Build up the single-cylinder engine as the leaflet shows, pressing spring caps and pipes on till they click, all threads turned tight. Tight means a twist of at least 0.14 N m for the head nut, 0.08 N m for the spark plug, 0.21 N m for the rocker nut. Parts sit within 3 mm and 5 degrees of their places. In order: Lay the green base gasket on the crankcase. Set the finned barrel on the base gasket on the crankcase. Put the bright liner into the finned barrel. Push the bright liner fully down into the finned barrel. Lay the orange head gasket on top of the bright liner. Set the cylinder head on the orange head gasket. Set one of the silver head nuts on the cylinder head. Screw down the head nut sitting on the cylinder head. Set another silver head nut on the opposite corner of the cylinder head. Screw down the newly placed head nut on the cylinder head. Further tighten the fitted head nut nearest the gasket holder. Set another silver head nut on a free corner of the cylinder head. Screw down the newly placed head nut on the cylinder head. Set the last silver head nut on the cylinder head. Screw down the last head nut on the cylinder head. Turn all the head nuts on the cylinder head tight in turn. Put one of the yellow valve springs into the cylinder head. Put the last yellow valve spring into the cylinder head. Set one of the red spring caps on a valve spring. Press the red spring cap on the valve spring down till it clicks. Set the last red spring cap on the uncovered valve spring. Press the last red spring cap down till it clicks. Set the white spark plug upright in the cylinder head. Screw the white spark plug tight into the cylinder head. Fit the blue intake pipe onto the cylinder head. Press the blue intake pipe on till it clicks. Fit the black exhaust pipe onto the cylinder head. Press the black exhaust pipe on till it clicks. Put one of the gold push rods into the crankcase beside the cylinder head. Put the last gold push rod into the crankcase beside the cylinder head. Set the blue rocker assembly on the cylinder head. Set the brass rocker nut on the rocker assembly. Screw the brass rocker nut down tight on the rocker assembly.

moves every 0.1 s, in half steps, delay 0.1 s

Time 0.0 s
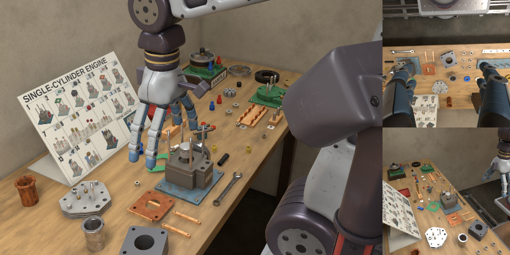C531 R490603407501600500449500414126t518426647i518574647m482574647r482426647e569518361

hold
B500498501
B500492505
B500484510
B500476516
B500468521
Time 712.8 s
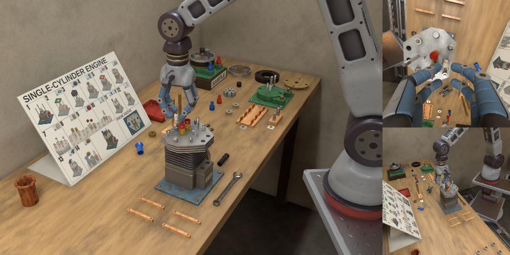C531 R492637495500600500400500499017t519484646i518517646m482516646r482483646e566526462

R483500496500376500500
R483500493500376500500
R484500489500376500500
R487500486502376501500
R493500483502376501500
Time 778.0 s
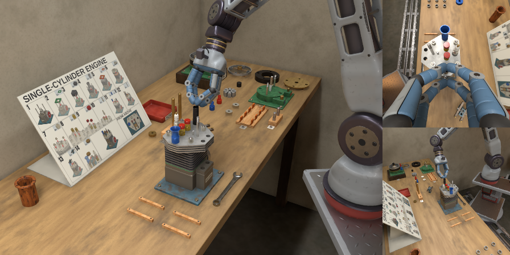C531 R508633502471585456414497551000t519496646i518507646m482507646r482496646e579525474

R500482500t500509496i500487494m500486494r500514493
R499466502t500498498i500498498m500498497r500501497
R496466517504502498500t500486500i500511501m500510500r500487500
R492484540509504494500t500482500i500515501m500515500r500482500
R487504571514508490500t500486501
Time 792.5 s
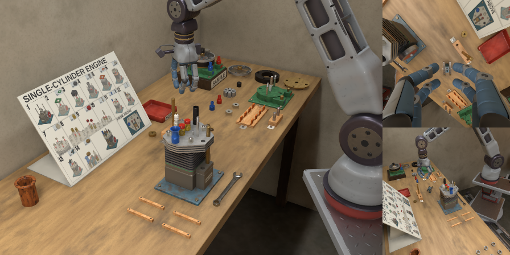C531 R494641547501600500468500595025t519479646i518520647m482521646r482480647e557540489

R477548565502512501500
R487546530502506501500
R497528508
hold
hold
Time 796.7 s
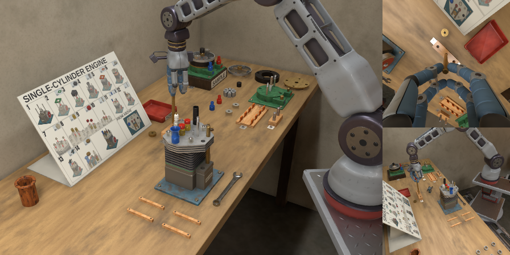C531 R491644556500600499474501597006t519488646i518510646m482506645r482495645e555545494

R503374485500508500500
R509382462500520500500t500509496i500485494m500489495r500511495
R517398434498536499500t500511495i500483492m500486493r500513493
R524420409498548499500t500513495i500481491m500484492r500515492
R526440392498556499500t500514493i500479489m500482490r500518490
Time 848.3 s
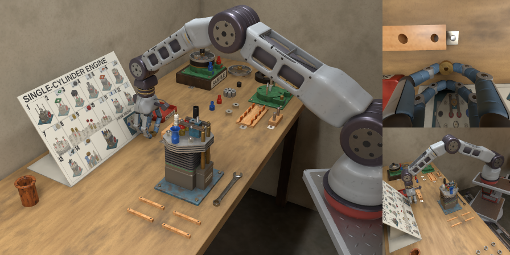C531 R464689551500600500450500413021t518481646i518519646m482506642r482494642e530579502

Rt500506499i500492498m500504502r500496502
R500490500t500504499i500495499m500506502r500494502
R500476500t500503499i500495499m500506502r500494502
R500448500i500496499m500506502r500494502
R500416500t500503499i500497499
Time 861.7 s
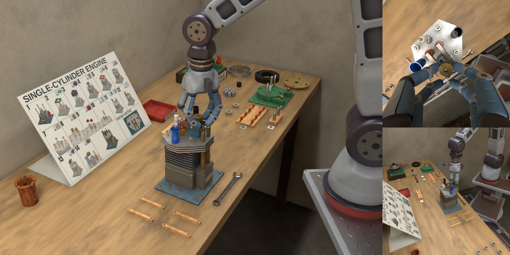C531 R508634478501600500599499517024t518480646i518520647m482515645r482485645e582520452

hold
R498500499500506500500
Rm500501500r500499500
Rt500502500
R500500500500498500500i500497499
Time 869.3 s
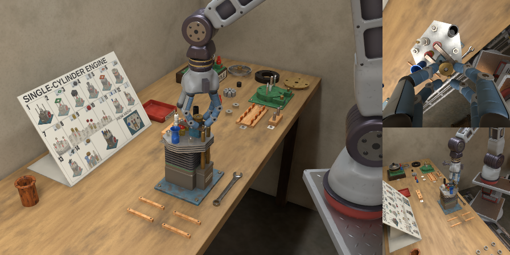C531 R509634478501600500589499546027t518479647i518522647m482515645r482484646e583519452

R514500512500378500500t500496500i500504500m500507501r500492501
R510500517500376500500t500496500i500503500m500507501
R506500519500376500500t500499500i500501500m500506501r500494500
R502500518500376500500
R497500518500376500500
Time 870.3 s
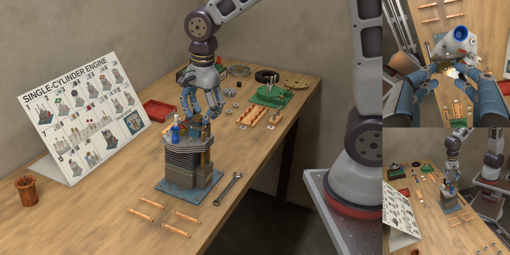C531 R509634486500600500410500543034t518475647i518525647m482524647r482475646e582520454

R481500504501376498500
R481500499500376500500
R483500493500376500500
R482500490500376500500
R485500487500376500500
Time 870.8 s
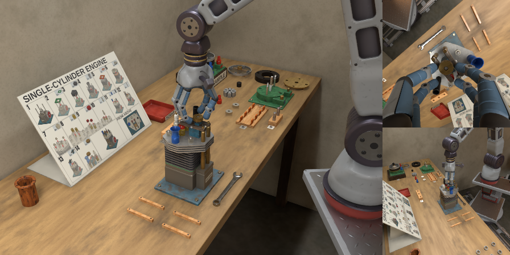C531 R504634485501600500429500430034t518475647i518525647m482525647r482475646e578521455

R490502486500376500500
R494500484500376500500
R496500481500376500500
R501500481500376500500
R505500482500376500500
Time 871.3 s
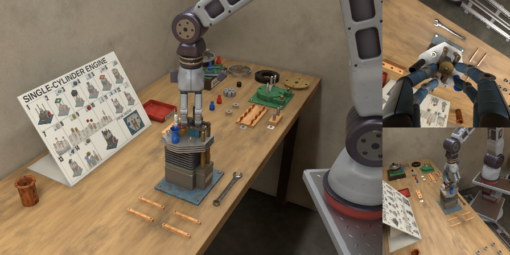C531 R503634480501600500532500405034t518475647i518525647m482525647r482475646e577521454

R509498484500376500500
R510500485500384500500
R508500491500426500500
R504500498500472500500
hold
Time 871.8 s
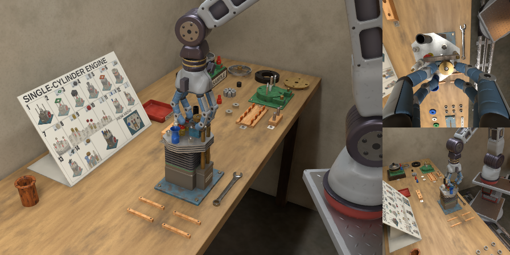C531 R504634478501600500583499445034t518475647i518525647m482525647r482475646e579520453

hold
R499502502500508500500t500503500i500498500m500498500r500501500
R498502503500520500500t500505500i500495500m500495500r500504500
R494502505500550500500i500495500
R492500509500580500500i500495500m500496500r500504500
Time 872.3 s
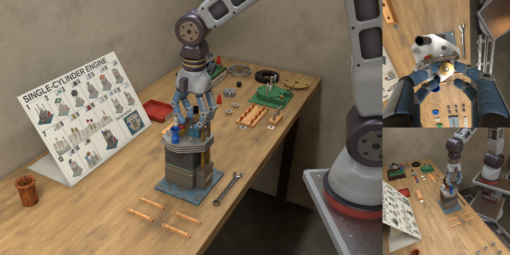C531 R504634479501600500573499431026t518480647i518522647m482521647r482478646e579520453

R491500513500604500500t500505498i500494498m500495498r500505498
R493500517500618500500t500512496i500483494m500485495r500515495
R495500518500624500500t500518493i500474489m500477490r500523491
R500500517500624500500t500515494i500477490m500482492r500518493
R505500518500624500500t500513496i500480493m500493498r500507498
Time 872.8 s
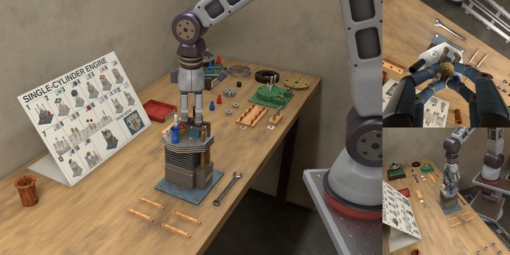C531 R503634483501600500468500405021t518482646i518520646m482505641r482494641e577521455

R507500517500624500500t500510497i500486495m500501501r500499501
R511498515500624500500t500507498i500489497m500504502r500496502
R514498512500624500500t500506498i500492498m500506502r500494502
R517500507502624501500t500505498i500494498m500507502r500493502
R517500504500624500500t500504498i500495498m500506502r500493502
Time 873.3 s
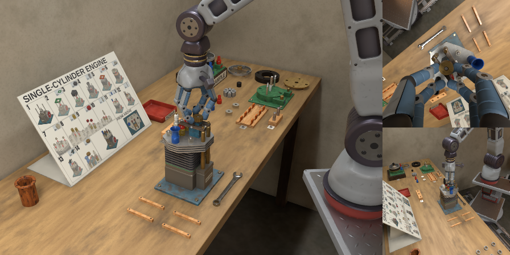C531 R506634486501600500401501487023t518481647i518520647m482512644r482487644e579521455

R517500500500624500500t500504499i500496499m500505502r500495502
R518500495500624500500i500497500m500504502r500496502
R517500490500624500500i500497500m500502501r500498501
R514500487500624500500i500497499
R510500485500624500500t501504499m500501500r500499500
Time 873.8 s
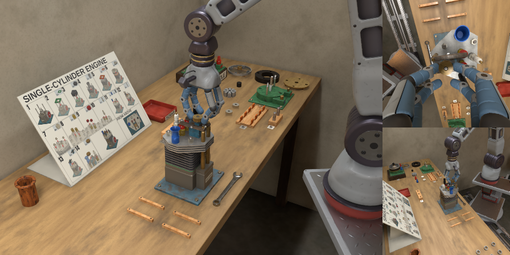C531 R510634484501600500435501576024t518480647i518520647m482516646r482483646e583519454

R507500483500624500500i500498499
R503500482500624500500r500499500
R498500482500624500500t500504499m500501501
R494500484500624500500
R491500484500624500500i500498500r500499501
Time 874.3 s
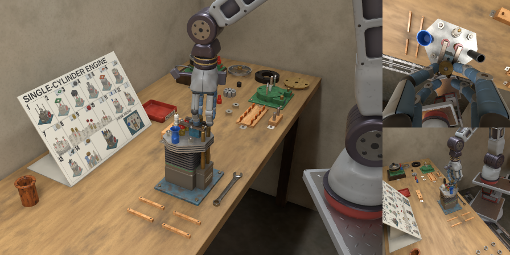C531 R511634480501600500549500587024t518480647i518520647m482517646r482482646e584519452

R489500485500624500500m500501500
R486500488500626500500r500499500
R483500493500626500500t500503499
R483500496500616500500
R488500499500574500500
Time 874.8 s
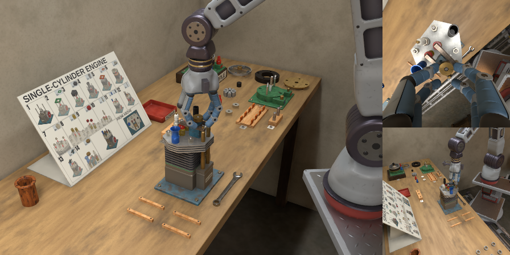C531 R507634477501600500600499500024t518480647i518521647m482518646r482481646e582520452

R497502501500530500500
hold
hold
R501500498500492500500t500502499i500498499
R503500499500480500500t500501500i500499500
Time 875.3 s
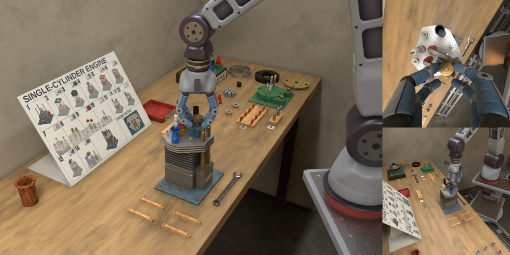C531 R507634477501600500600499496025t518480647i518521647m482518646r482481646e581520452

R509500501500450500500t500499500i500501500
R512500504500420500500m500501500r500499500
R515500506500396500500t500499500i500501500m500502500r500498500
R516500509500382500500t500499500i500502500
R514498512500376500500t500497500i500504500m500504500r500496500
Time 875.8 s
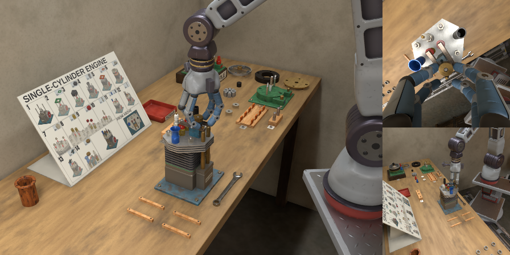C531 R510634479500600500569500572028t518478647i518523647m482520646r482479646e584519452

R511500515500376500500t500495499m500505500r500495500
R507500517500376500500t500497499r500497500
R502500518500376500500i500501499
R497500518500376500500i500500499
R495500518500376500500r500499500
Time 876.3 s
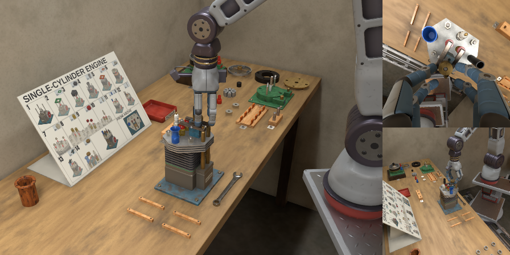C531 R511634483500600500466501594034t518475647i518525646m482524646r482476646e584519453

R490500518500376500500
R487500515502376501500
R483500510502376501500
R484500506500376500500
R482502502501376498500
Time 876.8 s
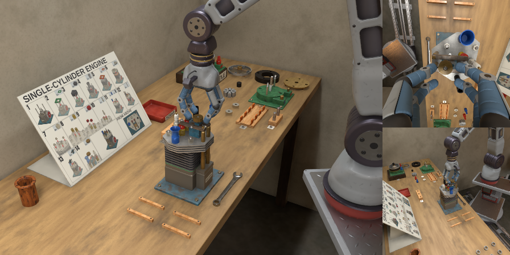C531 R508634486500600500402500522034t518475646i518525646m482524646r482475646e581520455

R481500499500376500500
R482500495500376500500
R484500491500376500500
R486500488500376500500
R489500485500376500500
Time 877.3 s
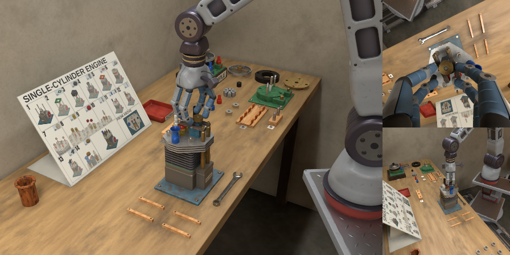C531 R503634484501600500446500416034t518475646i518525646m482524646r482475646e577521455

R493500483500376500500
R496500481500376500500
R503500482500376500500
R505500482500376500500
R509500484500376500500
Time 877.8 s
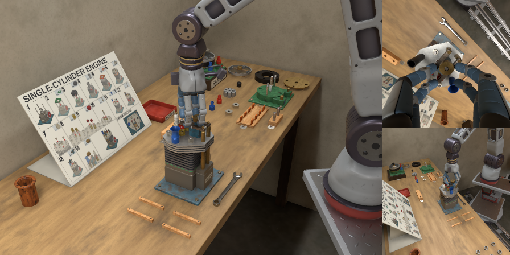C531 R503634479501600500552499415034t518475646i518525646m482524646r482475646e578521454

R510500485500386500500
R508500491500426500500
R504500498500470500500
hold
hold
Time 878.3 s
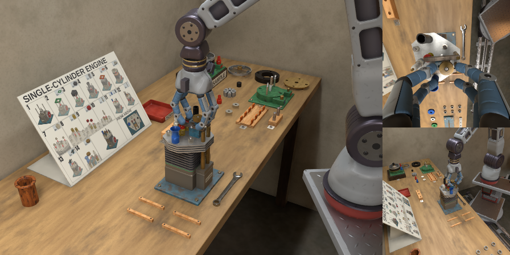C531 R504634478501600500584499445034t518475646i518525646m482524646r482475646e579520453

R500500500500508500500t500501500i500499500m500499500r500501500
R497502501500520500500t500505500i500496500m500495500r500504500
R494502505499550502500
R490500510499582502500t500505500i500496500r500504500
R493500514500606500500t500504499i500494499m500494499r500505499
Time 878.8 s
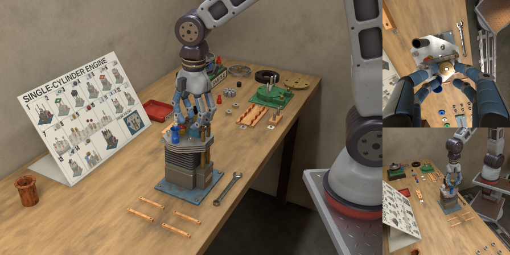C531 R503634479500600500552500415026t518480646i518522646m482520646r482479646e579521453

R493500517500618500500t500507498i500490497m500490497r500509497
R496500519500622500500t500508497i500488496m500489496r500510497
R499500519500624500500t500508497i500487496m500490496r500510497
R505500518500624500500t500509497i500485495m500493497r500508498
R509500516500624500500t500510497i500484495m500494498r500506498
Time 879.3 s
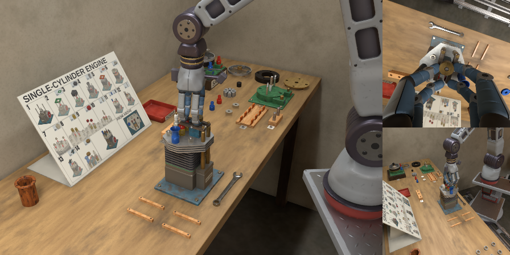C531 R503634484500600500448500415022t518482646i518520646m482507642r482491643e577521455

R513500514500624500500t500511496i500483494m500495498r500505498
R514500512500624500500m500496499
R516498509500624500500t500508497i500488496m500501501r500500501
R517498504500624500500t500506499i500491498m500504503r500497502
R517500500499624502500t500505499i500493499m500506503r500495503
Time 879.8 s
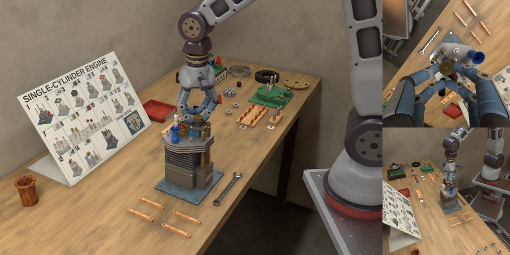C531 R507634486501600500400501498022t518481646i518520646m482507643r482491643e580520455

R518500495499624502500t500504499i500495499m500506502r500494502
R516500491500624500500t500504499i500497499m500505502r500494502
R512500489500624500500t500503499m500504501r500495501
R510500485500624500500i500498499m500504501
R509500484500624500500r500497500
